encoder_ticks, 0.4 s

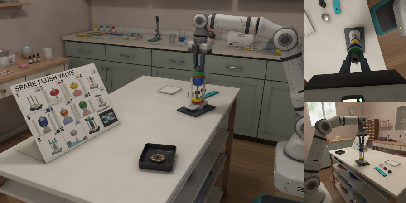R joints 1 16 70 0 93 -68, 576 -10 225, 0 0 -100, -92 39 0, 25. Torso joints 245. Base. Camera 261 1426 597, 34 -87 -35, -93 -36 0
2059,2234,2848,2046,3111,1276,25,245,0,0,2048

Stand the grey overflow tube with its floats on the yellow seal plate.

2059,2230,2873,2046,3090,1276,0,245,0,0,2048
